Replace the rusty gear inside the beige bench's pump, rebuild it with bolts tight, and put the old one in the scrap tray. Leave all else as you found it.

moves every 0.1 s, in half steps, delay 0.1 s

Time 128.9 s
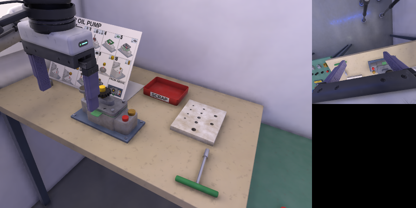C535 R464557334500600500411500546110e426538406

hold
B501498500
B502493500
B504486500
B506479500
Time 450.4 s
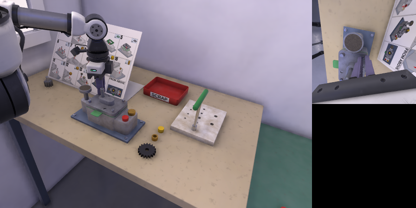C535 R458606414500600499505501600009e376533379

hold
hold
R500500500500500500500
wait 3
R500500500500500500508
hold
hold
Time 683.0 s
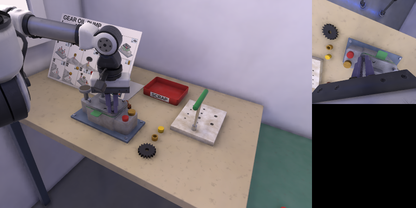C535 R473607389500600499400500493009e383539385

R498500501501516502500
R500500500500498500500
hold
hold
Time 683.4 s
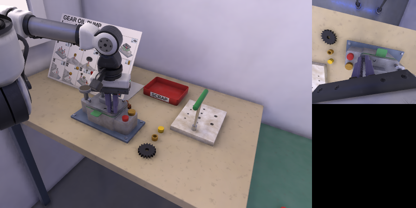C535 R473607389500600499400500503009e383539385

hold
hold
R500500500500506500500
R500500500500510500500
hold
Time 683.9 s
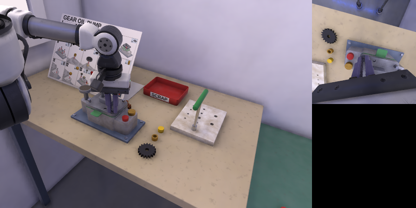C535 R473607389500600499400500503009e383539385

R500500500500504500500
hold
hold
R500500500500508500500
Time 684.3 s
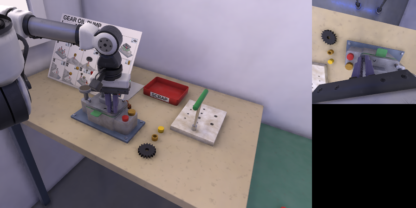C535 R473607389500600499400500505009e383539385

R500500500500512500500
R500500500500510500500
hold
hold
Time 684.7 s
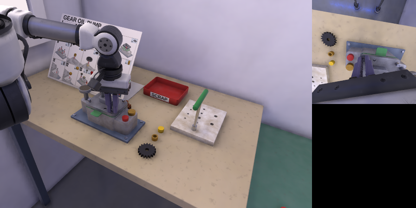C535 R473607389500600499400500510009e383539385

R500498500500506500500
R500498500500512500500
hold
hold
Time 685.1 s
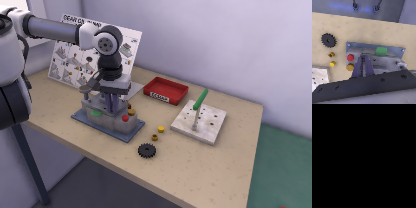C535 R473607389500600499401500515009e383539386

hold
R500500500500508500500
R500500500500512500500
R500500500500510500500
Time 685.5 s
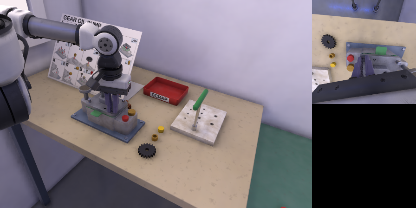C535 R473607389500600499402500518009e383539386

hold
hold
R500500500500508500500
R498500501500512500500
